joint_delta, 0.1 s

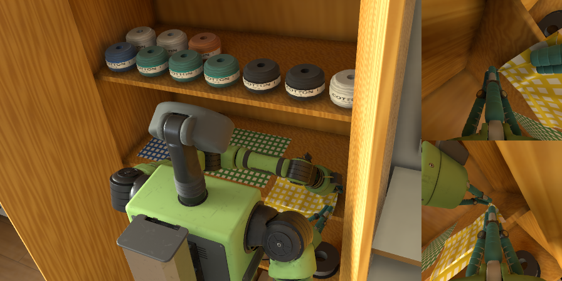R joints -29 17 -26 125 -99 -49 99, 406 -217 36, 94 -31 16, -30 -95 -6, 4. L joints 73 -10 -88 85 33 -75 -15, 493 -225 47, 59 -35 -72, -69 25 -68, 2. Torso joints 682. Camera -535 -449 1073, 67 43 -61, 45 -88 -13

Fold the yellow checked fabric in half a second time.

R501500498499491500487496 L500505502508497497507498
